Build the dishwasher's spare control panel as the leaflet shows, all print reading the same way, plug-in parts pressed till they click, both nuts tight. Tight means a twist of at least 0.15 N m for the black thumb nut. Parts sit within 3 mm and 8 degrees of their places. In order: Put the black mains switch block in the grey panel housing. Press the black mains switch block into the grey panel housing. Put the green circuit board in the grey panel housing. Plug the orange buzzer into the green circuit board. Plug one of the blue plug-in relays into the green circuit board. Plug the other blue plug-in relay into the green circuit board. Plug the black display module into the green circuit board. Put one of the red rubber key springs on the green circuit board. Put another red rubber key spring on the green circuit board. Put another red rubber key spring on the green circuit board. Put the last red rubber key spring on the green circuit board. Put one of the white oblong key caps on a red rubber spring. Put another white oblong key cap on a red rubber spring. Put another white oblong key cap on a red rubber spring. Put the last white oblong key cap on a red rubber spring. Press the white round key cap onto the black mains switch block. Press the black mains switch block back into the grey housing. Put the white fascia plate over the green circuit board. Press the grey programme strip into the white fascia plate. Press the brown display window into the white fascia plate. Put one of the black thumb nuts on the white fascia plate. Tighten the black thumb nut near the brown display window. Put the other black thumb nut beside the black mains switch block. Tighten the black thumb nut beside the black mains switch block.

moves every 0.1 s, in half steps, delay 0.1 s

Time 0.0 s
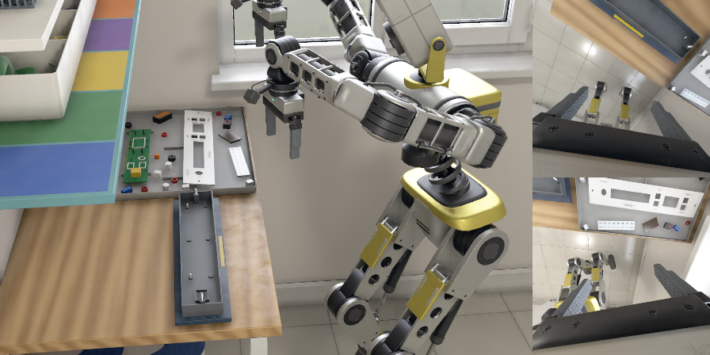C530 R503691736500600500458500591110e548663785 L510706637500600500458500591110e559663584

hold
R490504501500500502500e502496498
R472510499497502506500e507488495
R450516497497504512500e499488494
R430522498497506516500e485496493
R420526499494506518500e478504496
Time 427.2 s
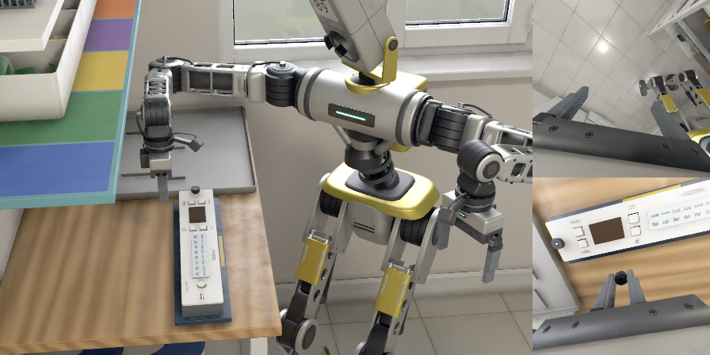C530 R442741636500600500516500401020e438695709 L594721547500600500448500585110e655688579

R516504439500464500500
R520504438500466500500
R524504432498466500500
R526504430498464500500
R528502432500464500500e508494430
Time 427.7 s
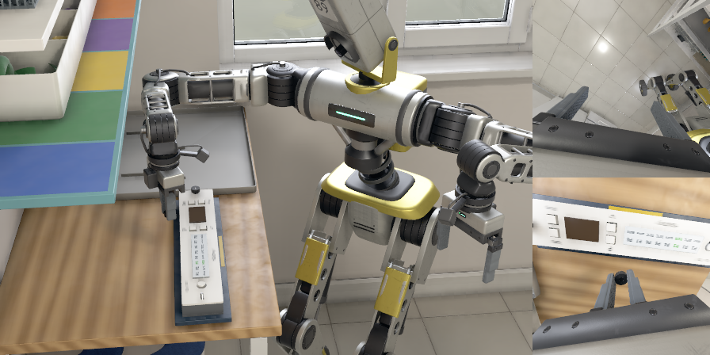C530 R447741618500600500548500412020e437696690 L594721547500600500448500585110e655688579

R530502436500466500500 Le498504498
R530502436498466502500
R530506434498464502500
R530506432498464500500
R528508430500464500500
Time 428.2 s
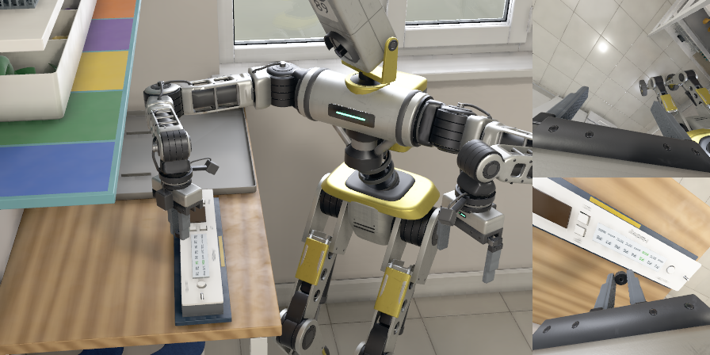C530 R455742600500600500575500433020e440696672 L594721547500600500448500585110e655688579

R524506430500466500500
R527502428500466500500
R531500426498466500500e540490431
R535504419498466500500e553490426
R536510415498470502500
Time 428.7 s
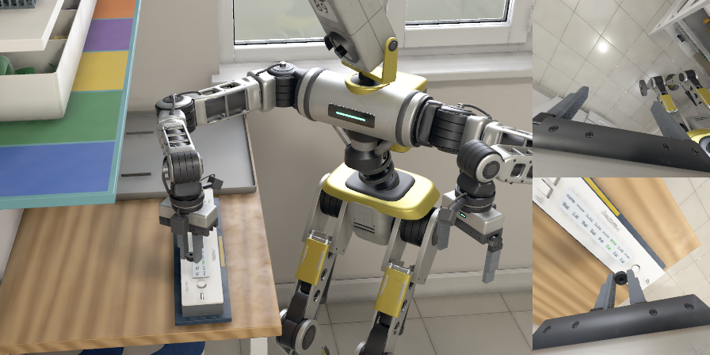C530 R464744578500600500593500464020e453695648 L594721547500600500448500585110e655688579

R533510429498476502500
R524508452500482500500
R512504475
R503502492498498500500
R500500500
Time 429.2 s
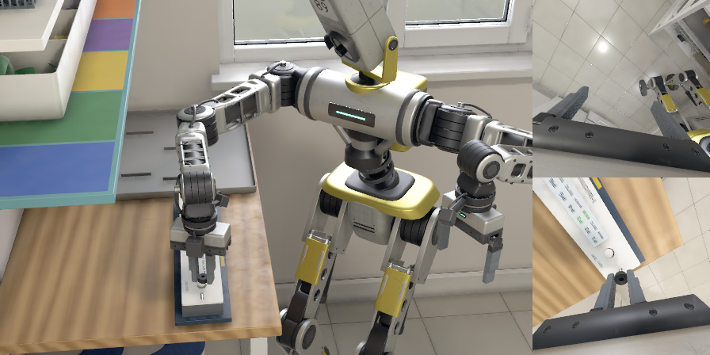C530 R469746566500600500597500477020e463695638 L594721547500600500448500585110e655688579

hold
hold
hold
R498506498
R496512496
R494518495502500500500
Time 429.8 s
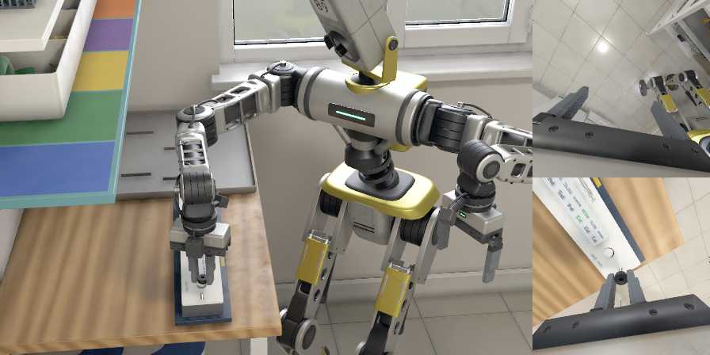C530 R469747566500600500597500477020e463696638 L594721547500600500448500585110e655688579

R494522495
R496520496
R496514496
R498506498
R500502500
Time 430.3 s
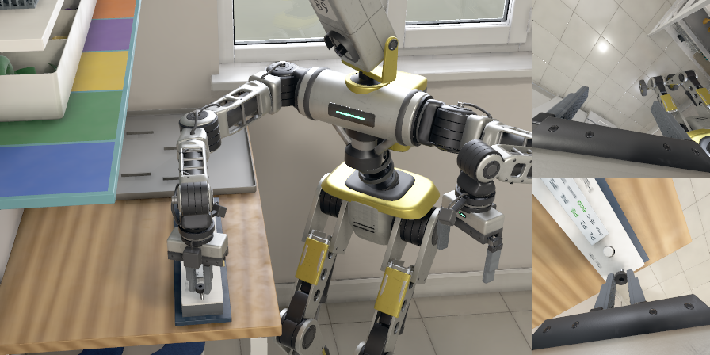C530 R468751565500600501597500477020e465698637 L594721547500600500448500585110e655688579

hold
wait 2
R502502500
R504504502
hold
hold
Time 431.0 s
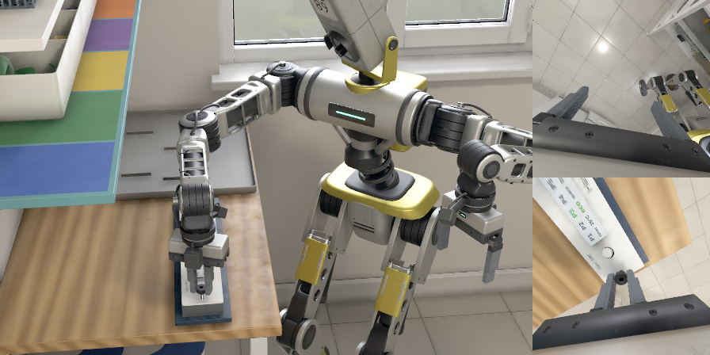C530 R468752565500600500597500477020e464698637 L594721547500600500448500585110e655688579

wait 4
R500502500
R500506498
R500506498
R500506500
hold
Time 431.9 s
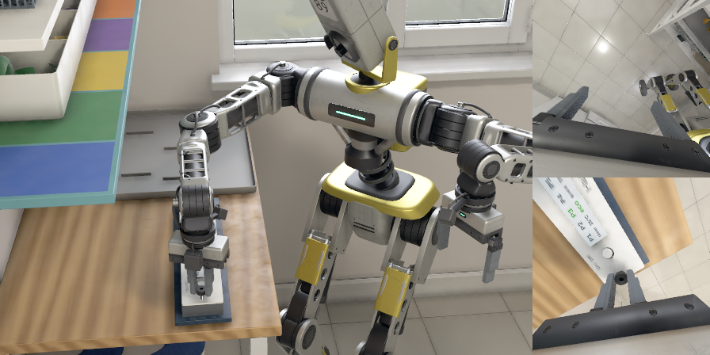C530 R468752565500600501597500477020e465699637 L594721547500600500448500585110e655688579

hold
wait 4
R498502500
R498504500
R500506498
R500508498
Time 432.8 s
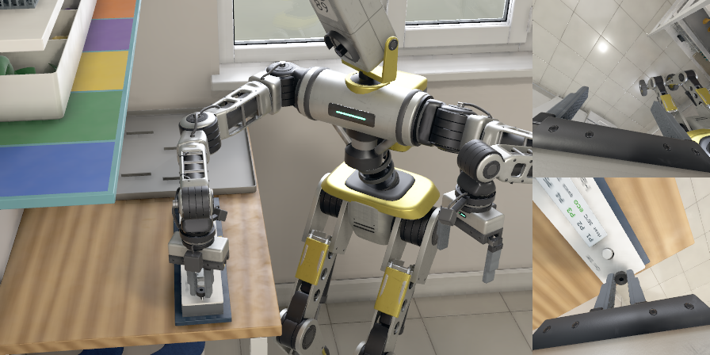C530 R468753565500600500597500477020e465699637 L594721547500600500448500585110e655688579

R500508498
R500506498
R498504498
hold
R498504498
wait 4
R500504498500514502505
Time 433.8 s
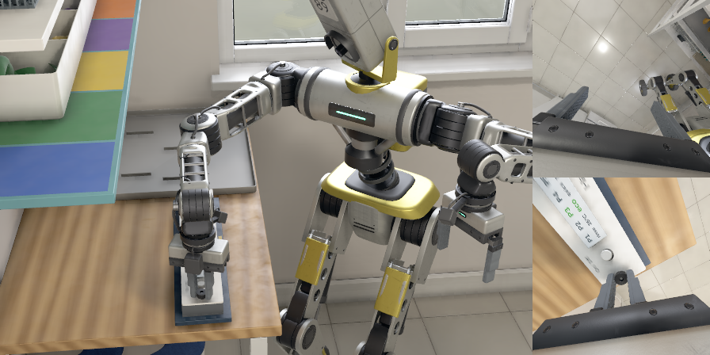C530 R468755565500600501597500477020e465700637 L594721547500600500448500585110e655688579

R500504500500534502500
R500504500498566500500
R500502498500592500500e500498500
R502504498500604500500e502496498
R502504498500606502500
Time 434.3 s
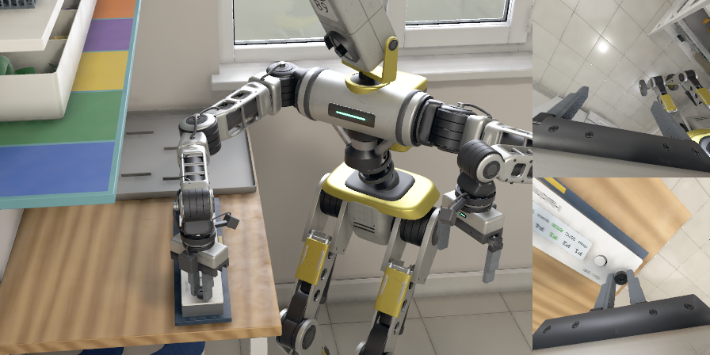C530 R468755565500600501578500437021e465700637 L594721547500600500448500585110e655689579

R502504498500606502500
R502502496500606500500
R502504496500606500500
R503504494498606500500e502500496
R503504494498606500500e500498498
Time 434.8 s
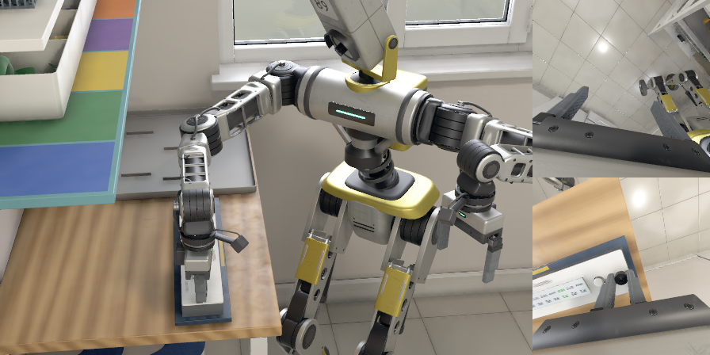C530 R468755565500600501490501400021e465701636 L594721547500600500448500585110e655688579

R503502494498606500500e500500498
R501502494498606502500
R501502494498604502500
R501502494498604500500
R501502494498606500500
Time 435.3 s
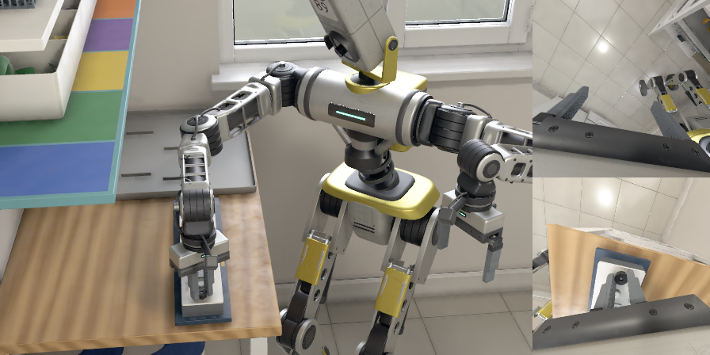C530 R468755565500600501412500453021e465701636 L594721547500600500448500585110e655688579

R501502494498606502500e500500502
R501502494498606502500e500498500
R499502494498606502500e502502500
R498502496498606502500e500504500
R498502496498606502500e500502498
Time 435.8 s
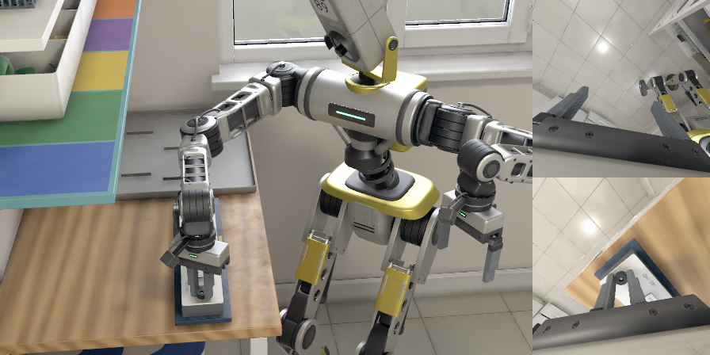C530 R468755565500600501412499547021e465702636 L594721547500600500448500585110e655688579

R498500496498606502500e500504500
R500500496498606502500e500504500
R500500496498608502500e500504500
R500500498498608502500e498504500
R500500498498606500500e498504500
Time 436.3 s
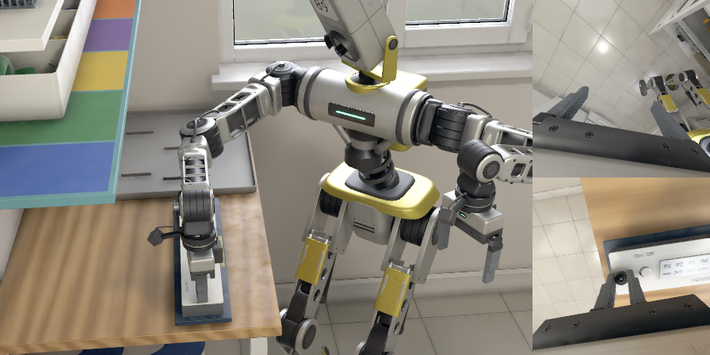C530 R468755565500600501491499600021e465703637 L594721547500600500448500585110e655688579

R498500498498606500500e500506500
R498502498500604502500e502504500
R498500498500604502500e502502500
R500500498500598502500e502504500
R500500500498562500500
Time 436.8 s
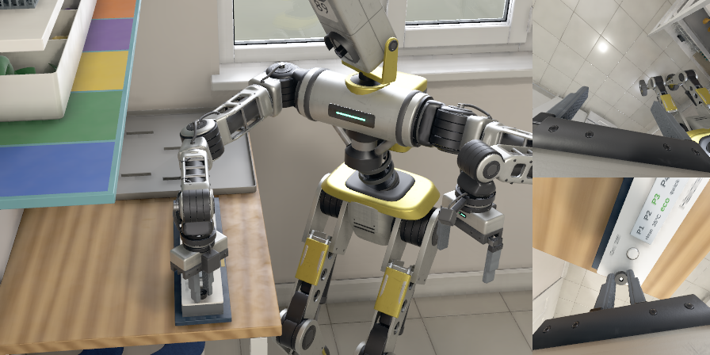C530 R468755565500600501578499563021e465704636 L594721547500600500448500585110e655688579

R500500500498522500500
R500500500500504500500
hold
hold
R500500500500500500515
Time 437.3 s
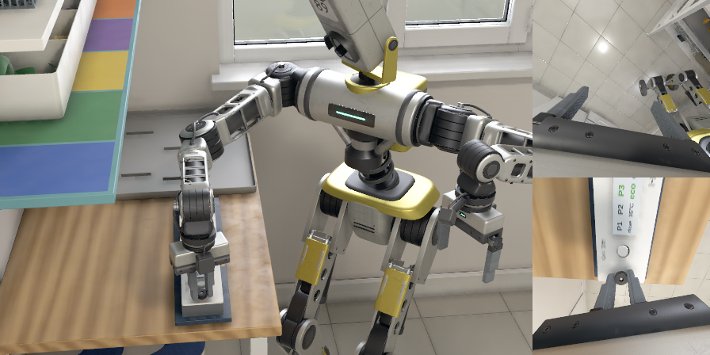C530 R468755565500600500592500539021e465704637 L594721547500600500448500585110e655688579

R500500500500500500508
hold
hold
R500500500500498500500
R500502498500484500500
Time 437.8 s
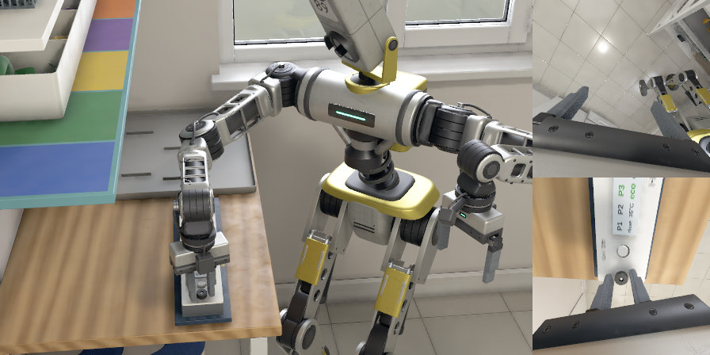C530 R468755565500600500592500539029e465704637 L594721547500600500448500585110e655688579

R500502498500466500500
R500500500500436500500
R498500500500410500500
R498500500500398500500
R500500500500396500500e498490498
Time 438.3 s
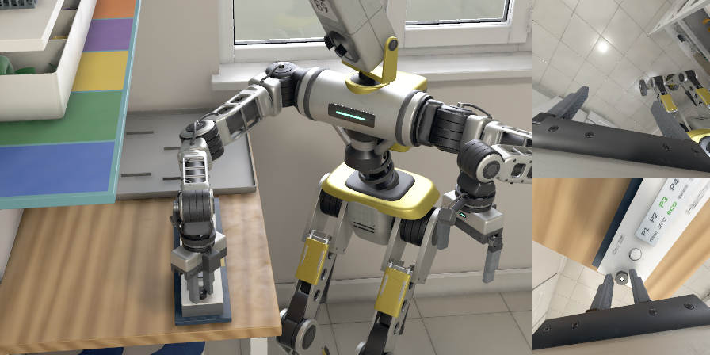C530 R468755565500600500558500582029e465704637 L594721547500600500448500585110e655688579

R500500500500394500500e498488500
R500498500500394500500
R500502500502396498500
R500502500502396498500
R502500498500396500500
